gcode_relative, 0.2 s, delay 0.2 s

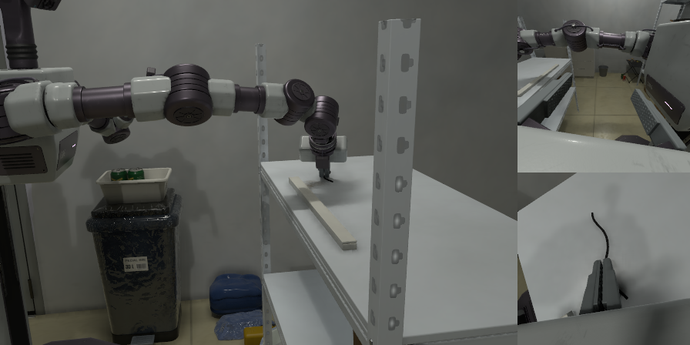R 764 -54 3, 21 62 -76, 95 -33 0, 2. L 315 108 180, -4 -100 -7, -98 5 -20, 104. Camera 434 -1179 312, 14 96 -25, 99 -15 -3

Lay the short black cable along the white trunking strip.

T1 G91 G1 X0.1 Y-0.5 Z18.8 A0.0 B0.0 C0.0 S0.0
T2 G91 G1 X0.4 Y-0.2 Z-0.1
